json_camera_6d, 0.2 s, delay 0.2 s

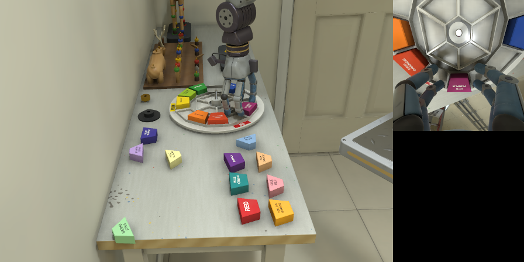R 124 -75 1069, 10 86 51, 48 -49 73, 68, tips 18 -46 147, 18 38 146, -18 38 147, -18 -38 147. Base. Camera 550, -5 -84 -54
{"arm": {"position": [0.124, -0.075, 1.069], "rotation": [-0.869, -0.170, 0.464, 0.483, -0.489, 0.726], "gripper": 0.068, "thumb": [0.018, -0.046, 0.147], "index": [0.018, 0.038, 0.146], "middle": [-0.018, 0.038, 0.147], "ring": [-0.018, -0.038, 0.147]}, "base": [0.000, 0.000, 0.000]}

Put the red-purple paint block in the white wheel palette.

{"arm": {"position": [0.126, -0.074, 1.069], "rotation": [-0.867, -0.167, 0.470, 0.487, -0.486, 0.726], "gripper": 0.041, "thumb": [0.018, -0.035, 0.146], "index": [0.018, 0.030, 0.145], "middle": [-0.018, 0.030, 0.145], "ring": [-0.018, -0.029, 0.145]}, "base": [0.000, 0.000, -0.001]}
